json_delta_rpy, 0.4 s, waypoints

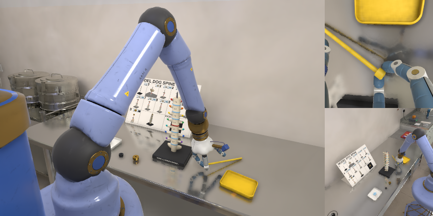R 421 -319 30, 16 -26 -95, -50 81 -31, 63, tips 0 -91 143, 12 8 146, -11 7 146. Base. Camera -270 -190 525, 93 8 -35, 10 -99 4

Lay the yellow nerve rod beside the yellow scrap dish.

{"arm": {"position": {"x": 0.3, "y": 0.8, "z": -1.2}, "grip": 0.47, "thumb": {"thumb_x": 0.0, "thumb_y": 0.4, "thumb_z": -0.4}, "index": {"index_x": 2.1, "index_y": 0.1, "index_z": 0.6}, "middle": {"middle_x": -3.3, "middle_y": 1.3, "middle_z": 1.4}}}
